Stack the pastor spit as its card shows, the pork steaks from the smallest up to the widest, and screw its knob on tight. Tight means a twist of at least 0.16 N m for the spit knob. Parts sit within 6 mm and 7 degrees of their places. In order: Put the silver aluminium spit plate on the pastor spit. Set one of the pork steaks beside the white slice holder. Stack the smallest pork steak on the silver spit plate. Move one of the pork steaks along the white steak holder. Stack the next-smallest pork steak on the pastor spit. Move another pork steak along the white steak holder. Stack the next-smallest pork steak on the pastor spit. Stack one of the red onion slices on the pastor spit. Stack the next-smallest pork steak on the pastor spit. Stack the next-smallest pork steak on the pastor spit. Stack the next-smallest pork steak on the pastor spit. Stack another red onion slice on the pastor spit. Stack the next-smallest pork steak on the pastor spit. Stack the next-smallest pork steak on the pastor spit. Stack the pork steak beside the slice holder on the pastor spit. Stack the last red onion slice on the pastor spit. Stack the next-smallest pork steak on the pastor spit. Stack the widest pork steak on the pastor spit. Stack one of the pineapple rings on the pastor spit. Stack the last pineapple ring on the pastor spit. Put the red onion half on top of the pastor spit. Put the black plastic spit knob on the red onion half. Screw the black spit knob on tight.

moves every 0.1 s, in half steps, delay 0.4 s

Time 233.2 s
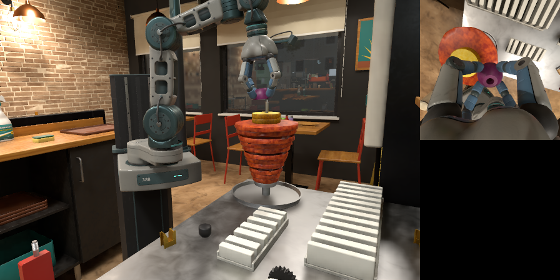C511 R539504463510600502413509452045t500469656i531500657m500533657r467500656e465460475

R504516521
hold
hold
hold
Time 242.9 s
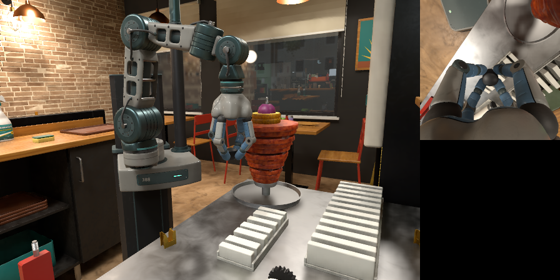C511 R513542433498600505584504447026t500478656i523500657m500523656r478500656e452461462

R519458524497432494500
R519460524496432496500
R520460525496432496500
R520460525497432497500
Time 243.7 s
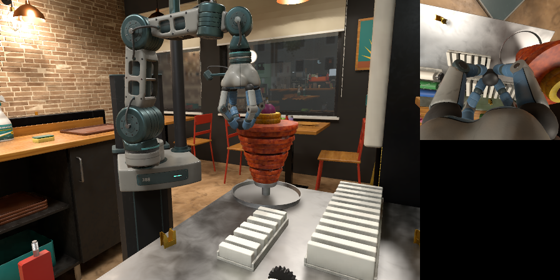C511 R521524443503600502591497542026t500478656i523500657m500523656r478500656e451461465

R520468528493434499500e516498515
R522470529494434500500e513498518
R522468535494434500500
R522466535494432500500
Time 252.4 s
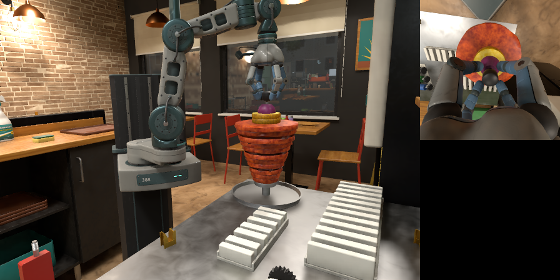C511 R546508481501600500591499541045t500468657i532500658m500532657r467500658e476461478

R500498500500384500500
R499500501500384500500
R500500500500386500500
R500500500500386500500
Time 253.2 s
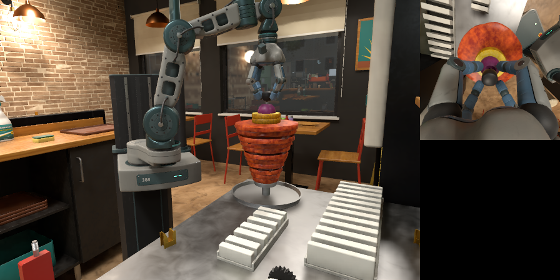C511 R545507481499600500450499586045t500468657i532500658m500532657r467500658e477463475

hold
hold
Rt500505500i494500500m500495500r506500500
hold
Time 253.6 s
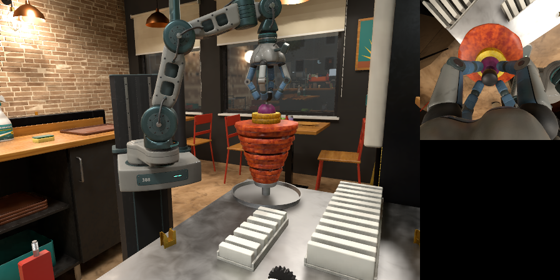C511 R545507481500600500409500541045t500468657i532500658m500532657r467500658e477463475

Rt500505500i494500500m500495500r506500500
Rt500505500i494500500m500495500r506500500
Rt500505500i494500500m500495500r506500500
Rt500505500i494500500m500495500r506500500
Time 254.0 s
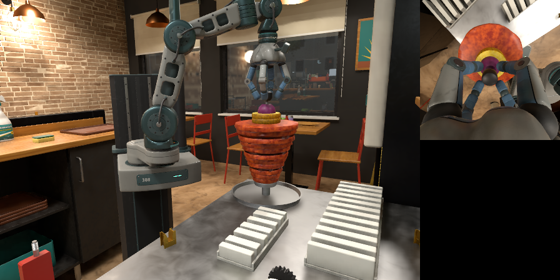C511 R546507481500600500409500541043t500469657i531500658m500531658r468500658e477463475

Rt500499500i499500499m500498500r501500499
Rt500511494i481500490m500482491r519500490
Rt500523487i465500478m500466479r535500478
Rt500531481i455500466m500456467r545500466
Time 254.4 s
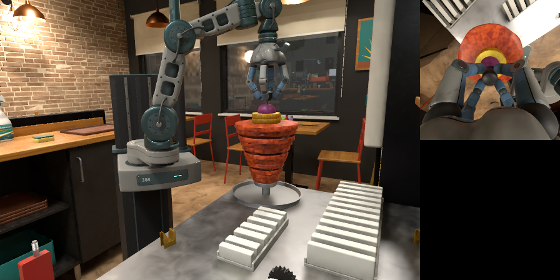C511 R546507481500600500409500541030t500476657i524500658m500525658r475500658e477463475

R500500500500508500500t500529482
R500498500500546500500m500458468
R500498500500588500500
R500498500500610500500
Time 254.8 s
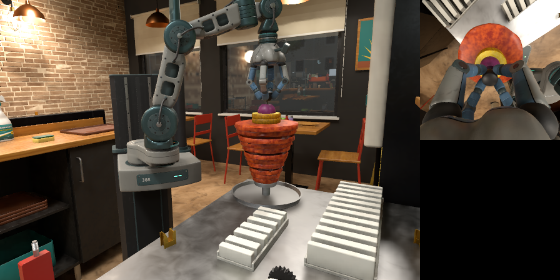C511 R546507481500600500409500541025t500478656i522500657m500522657r477500657e477463475

R500498500499616499500
R500498500499616499500e497500497
R500498500500616500500
R500498500500616500500
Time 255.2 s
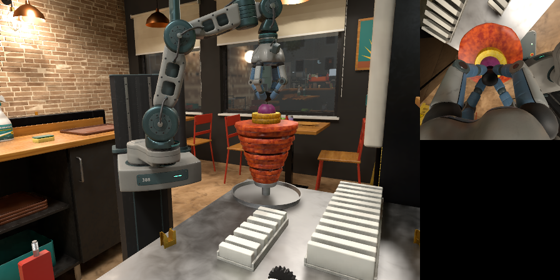C511 R546508481499600500434499575025t500478656i521500657m500522657r478500657e477463475

R500498500500616500500
R499498499500616500500
R499498499500616500500
R499498499500616500500
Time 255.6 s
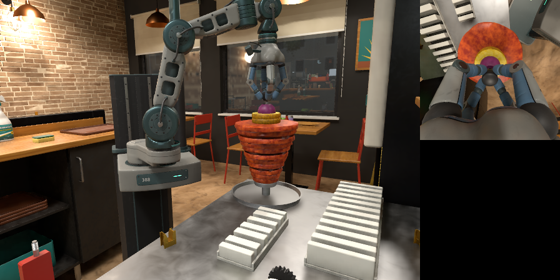C511 R546508481500600500512500599025t500478656i521500657m500522657r478500657e477462475

R499498499500616500500
R499500499500616500500
R499498499500616500500
R499498499500616500500
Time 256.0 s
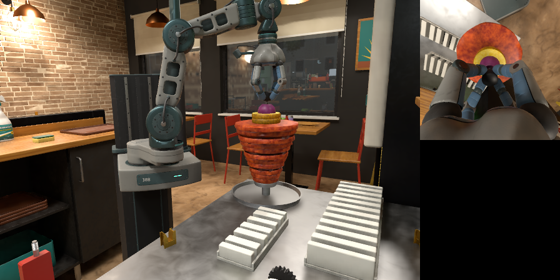C511 R546508481500600500582500558025t500478656i521500657m500522657r478500657e476462476

R499500499500616500500
R499500499500616500500
R499498499501616501500
R499498499501616501500
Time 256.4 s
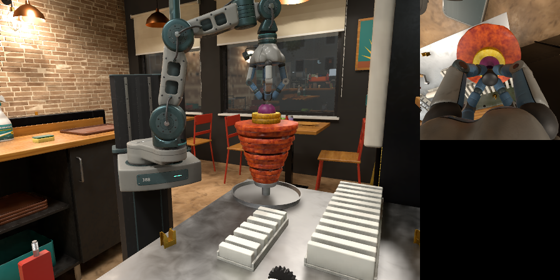C511 R546508481500600500597500478025t500478656i521500657m500522657r478500657e476461478

R499500499500616500500
R499500499500616500500e500500506
R499498499500616500500
R499498499500616500500
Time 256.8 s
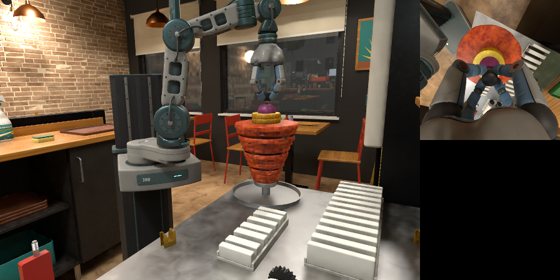C511 R546508481500600500548500412025t500478656i521500657m500522657r478500657e476461481

R499500499500616500500
R499500499500616500500
R497498500500608500500
R497498500500570500500
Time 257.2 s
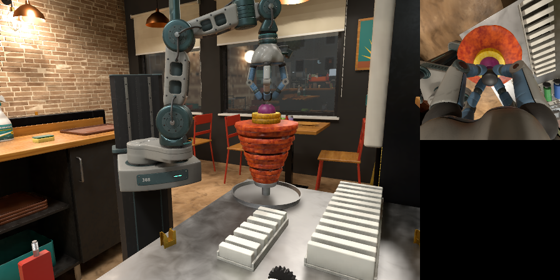C511 R546508481500600500467500406025t500478656i521500657m500522657r478500657e476461483

hold
R499498499500504500500
hold
hold
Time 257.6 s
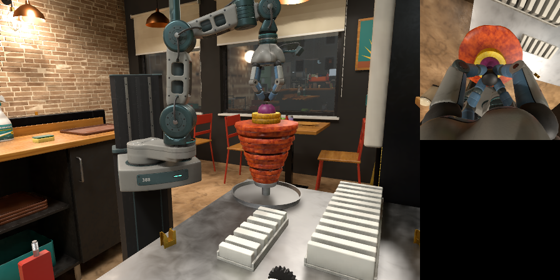C511 R546508481500600500410500457025t500478656i521500657m500522657r478500657e476460486

Rt500515493i475500486m500476487r525500487
Rt500499500i499500500m500499500r499500500
Rt500498500i502500500m500502500r498500500
Rt500496500i504500500m500504500r496500500
R499500501t500493499i509500499m500508499r492500499
Rt500491501i510500500m500509500r492500500
Rt500495501i507500500m500506500r495500500
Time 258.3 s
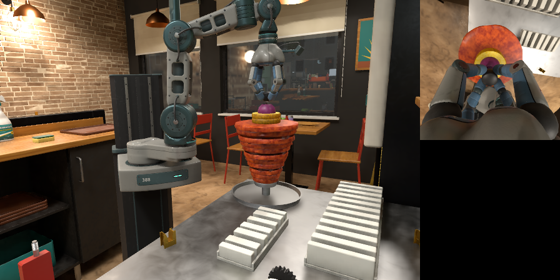C511 R546508481500600500408500462026t500477656i522500657m500523657r477500657e476460487

Ri503500500
R500500500500474500500
R500500500500430500500
R500500497500398500500
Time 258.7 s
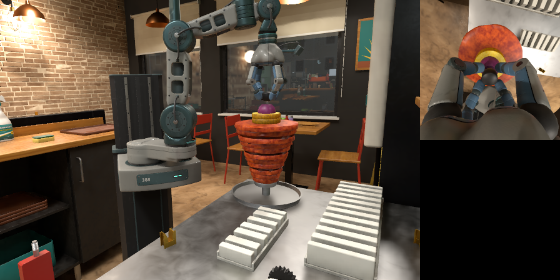C511 R545508481500600500408500461041t500469656i530500657m500530657r469500657e476460487

R499500499500386500500
R500500500500384500500
R500500500500384500500
R500500500500384500500
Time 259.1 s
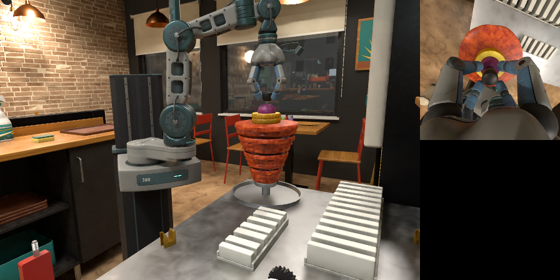C511 R546508481500600500419500442046t500468657i533500657m500532657r468500657e476460486

R500500500500384500500
R500500500500384500500
R500500500501384501500
R500500500501384501500
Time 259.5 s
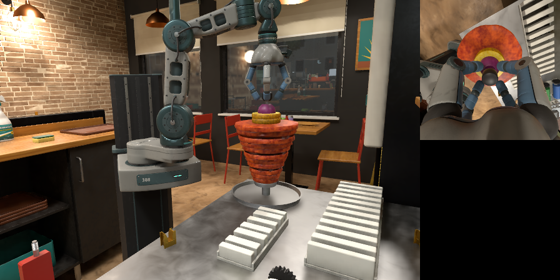C511 R546508481500600499489499401046t500468657i533500657m500532657r468500657e476461483

R500500500500384500500
R500500500500384500500
R500500500500384500500
R500498500500384500500
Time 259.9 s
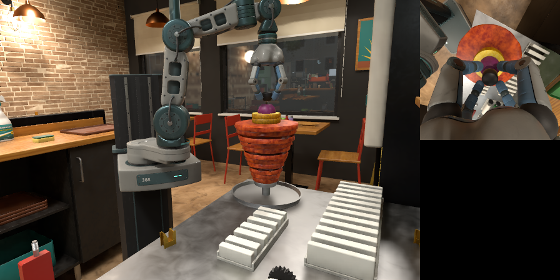C511 R546508481500600500567500426046t500468657i533500657m500532657r468500657e476461480

R499498499500384500500
R499500499500384500500
R500500500500384500500
R500500500500384500500
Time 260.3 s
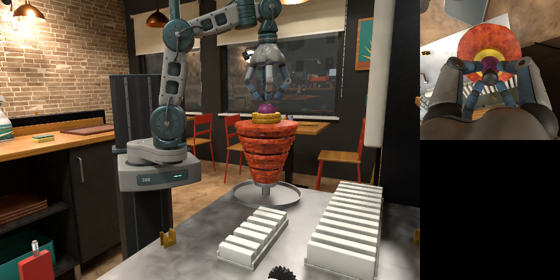C511 R546508481500600500600500501046t500468657i533500657m500532657r468500657e476461478

R500500500500384500500
R500500500500384500500
R500500500500384500500
R499500501500384500500
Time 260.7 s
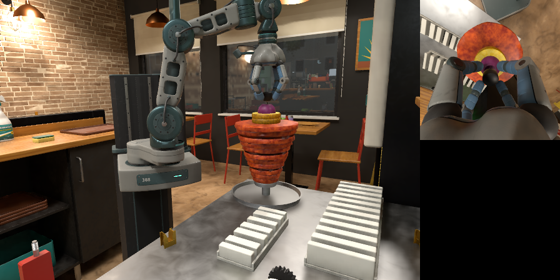C511 R546508481500600500566500575046t500468657i533500657m500532657r468500657e476462477

R500500500500384500500
R499500499500384500500
R499500499500384500500
R500500500501410499500
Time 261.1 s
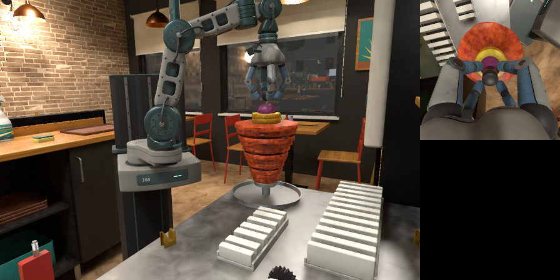C511 R546508481500600500488500599046t500468657i533500657m500532657r468500657e477462476

R500500500501454499500
hold
hold
hold
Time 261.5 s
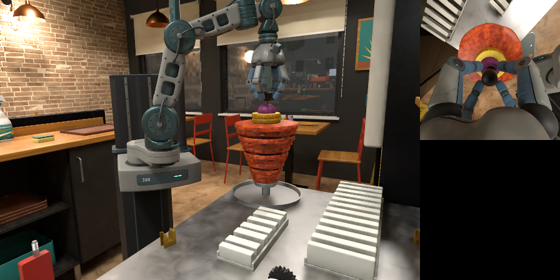C511 R545508481499600500418499557046t500468657i533500657m500532657r468500657e477463475

Rt500504500i495500500m500496500r505500500
hold
Rt500504500m500496500r505500500
Rt500504500i495500500m500496500r505500500
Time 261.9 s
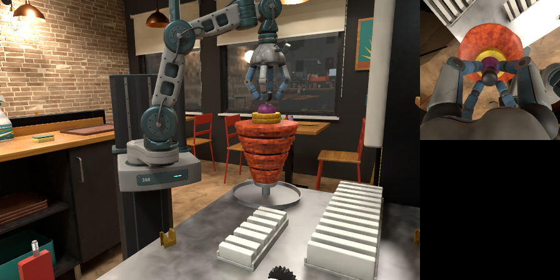C511 R546508481500600501408500539046t500468657i533500657m500532657r468500657e477463475

Rt500504500i495500500m500496500r505500500
Rt500504500i495500500m500496500r505500500
Rt500504500i495500500m500496500r501500500
Rt500502500i495500500m500496500
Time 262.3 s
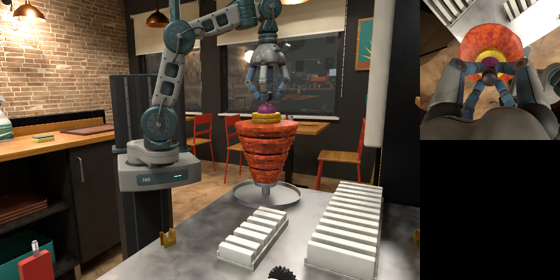C511 R546508481500600501408500539037t500472657i528500657m500529657r473500657e477463475

R500500500500526500500t500499500i501500500m500499500r499500499
R500500500500570500500t500512494i483500491m500484492r520500491
R500500500500604500500t500522488i468500480m500469481r535500480
R500500500499616501500t500530481i457500467m500457468r545500467
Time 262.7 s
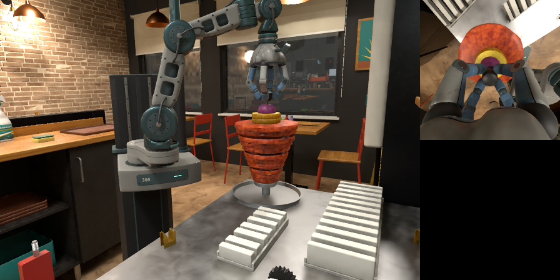C511 R546508481500600501408500539029t500476658i523500658m500524657r475500658e477463475

R500498500499616501500e501500499
R500498500500616500500i458500468
R500498500500616500500t500528483
R500498500500618500500
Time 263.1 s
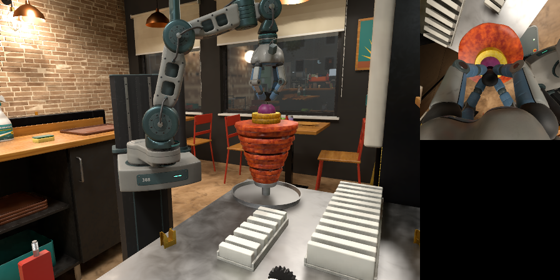C511 R546508481500600501441500581025t500478656i521500657m500522656r477500657e476463475

R500498500500618500500
R500498500500616500500
R500498500500616500500
R501498499500618500500
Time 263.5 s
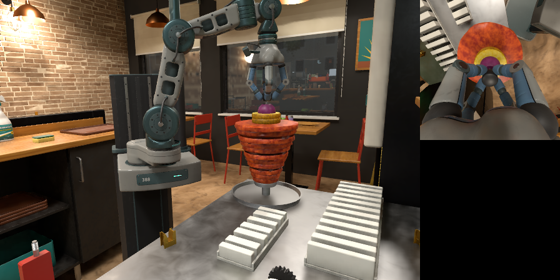C511 R546508481500600500521500598024t500479656i521500657m500522656r478500657e476462475

R501498499501618501500
R500498497501618501500
R500498497500616500500
R499498499500616500500
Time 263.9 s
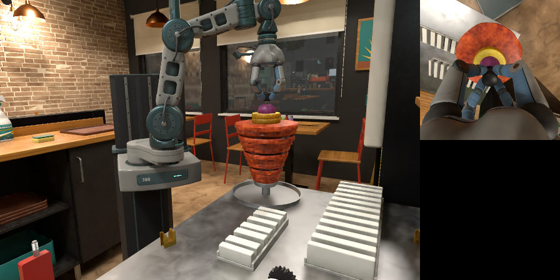C511 R546508481501600500587499549024t500479656i521500656m500522656r478500657e475461477

R499498499500618500500e501500504
R499498499500618500500
R499498499500618500500
R499498499500618500500
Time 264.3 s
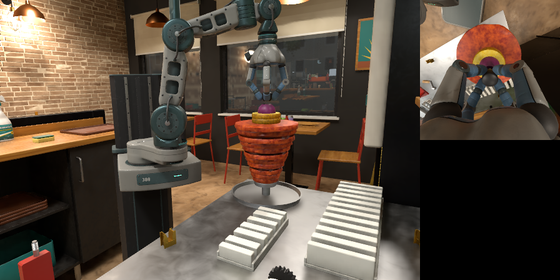C511 R546508481500600500594500467024t500479656i521500657m500522656r478500657e476461479

R499498499500616500500
R499498499501616499500
R499498499501616499500
R499498499500616500500
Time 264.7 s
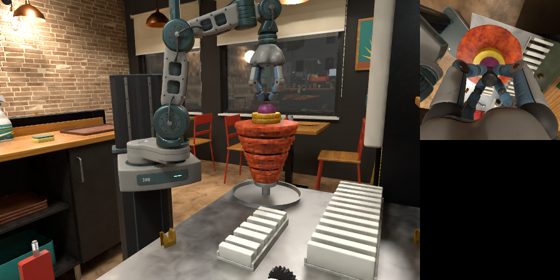C511 R546508481500600499537500407024t500479656i521500656m500522656r478500657e476461480

R497498500500616500500
R497498500500618500500
R497498500500592500500e500500508
R497498500500546500500
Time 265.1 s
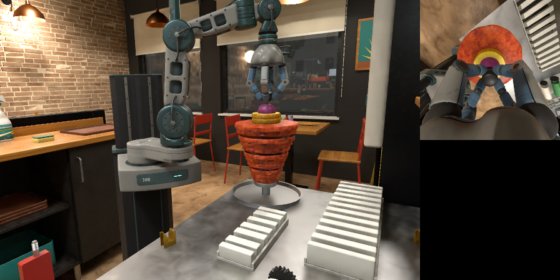C511 R546508481500600500455500411024t500479656i521500656m500522656r478500657e476461483

hold
hold
Rt500521488i466500478m500467478r535500478
Rt500508496i488500494m500488494r513500494
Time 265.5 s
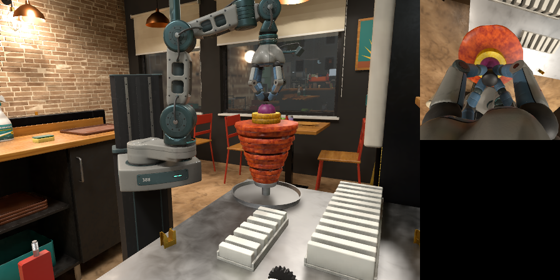C511 R546508481500600500407500462024t500479656i521500656m500522656r478500657e476460486

Rt500499500i501500500m500501500r499500500
Rt500497500i503500500m500503500r497500500
Rt500496500i505500500m500505500r495500500
Rt500492500i509500500m500508500r492500500
Rt500492501
Rt500495501m500505501
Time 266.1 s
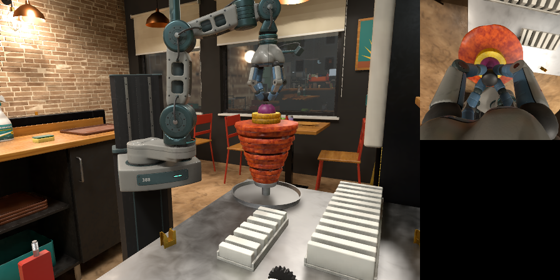C511 R546508481500600500407500464027t500477656i522500657m500523657r476500657e476460486

R500500500500492500500
R500500500500454500500
R500500500500412500500
R500500500500388500500
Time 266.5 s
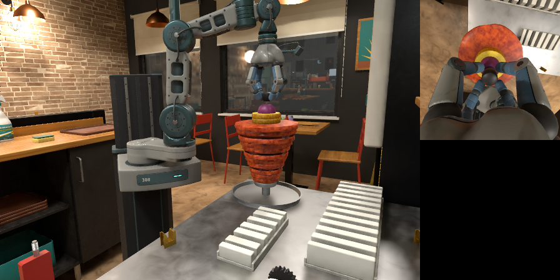C511 R545508481500600500407500464042t500469657i530500657m500530657r469500657e476460486

R500500500500384500500
R500500500500384500500
R500498500500384500500
R499498499500384500500
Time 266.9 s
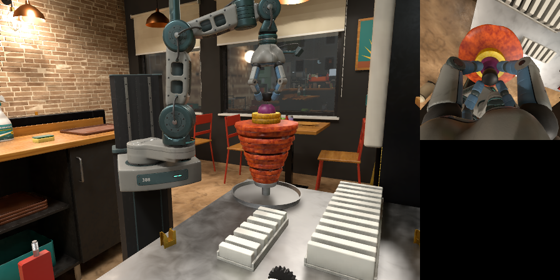C511 R546508481500600500423500436046t500467657i533500657m500532658r467500657e476460485

R499500499500384500500
R500500500500384500500
R500500500500384500500
R500500500501384501500
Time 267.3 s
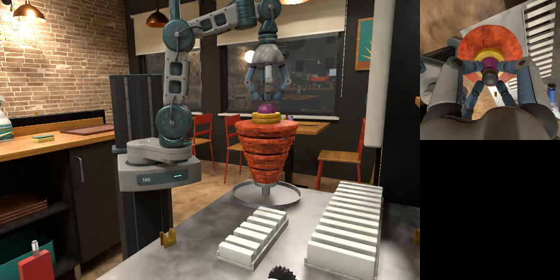C511 R546508481500600500497500400046t500467657i533500657m500532658r467500657e476461482

R500500500501384501500
R500500500500384500500
R500500500500384500500
R500500500500384500500
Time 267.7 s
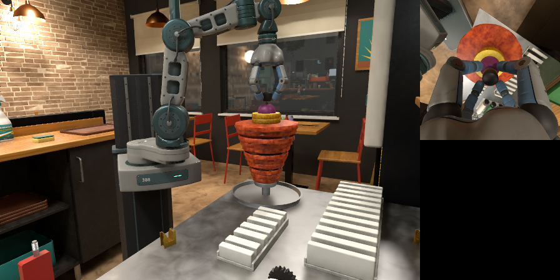C511 R545508481500600499573499431046t500467657i533500657m500532658r467500657e475461480

R500500500500384500500
R500500500500384500500
R500500500500384500500
R500500500500384500500
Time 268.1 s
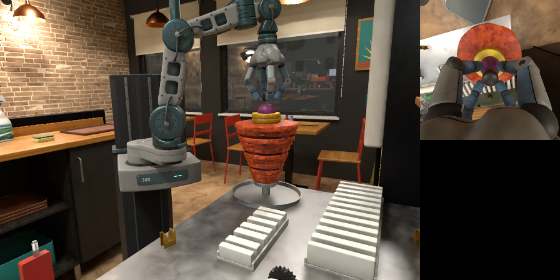C511 R545508481500600500600500509046t500467657i533500657m500532658r467500657e476461478

R500500500500384500500
R499498499500384500500
R500500500500384500500
R500500500500384500500
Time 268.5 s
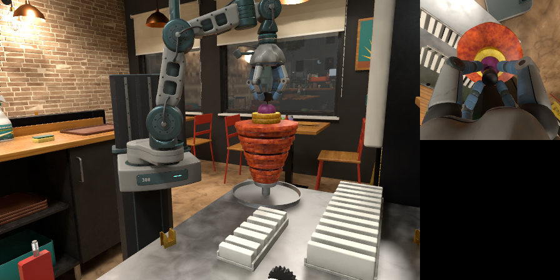C511 R546508481500600500560500580046t500467657i533500657m500532658r467500657e476462477

R500500500500384500500
R499500499500384500500
R499500499500392500500
R500500500500430500500
